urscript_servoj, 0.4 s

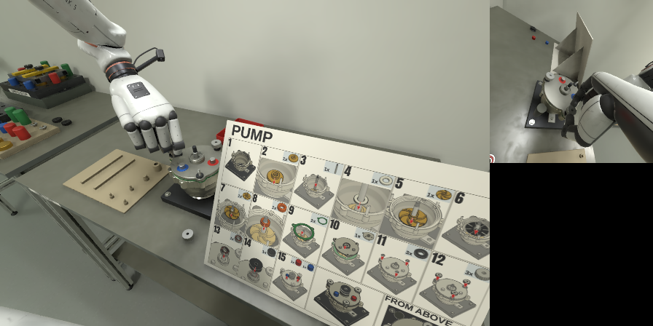R joints -19 36 89 -56 111 118, 551 70 987, -4 -5 -100, -62 -79 6, 9, tips 25 45 154, 25 86 156, 9 64 89, -14 60 80, -31 60 73. Torso joints 586. Camera 136 -216 1321, 76 17 -63, 18 -98 -5
servoj([-0.3386, 0.6217, 1.5508, -0.9831, 1.9364, 2.0528])
rq_move(238)
set_thumb([0.025, 0.045, 0.154])
set_index([0.025, 0.086, 0.156])
set_middle([0.009, 0.064, 0.089])
set_ring([-0.014, 0.060, 0.080])
set_little([-0.031, 0.060, 0.073])
set_torso([0.586])

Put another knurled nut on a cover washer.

servoj([-0.3385, 0.6279, 1.5529, -0.9773, 1.9252, 2.0609])
rq_move(255)
set_thumb([0.026, 0.054, 0.150])
set_index([0.027, 0.076, 0.151])
set_ring([-0.015, 0.060, 0.079])
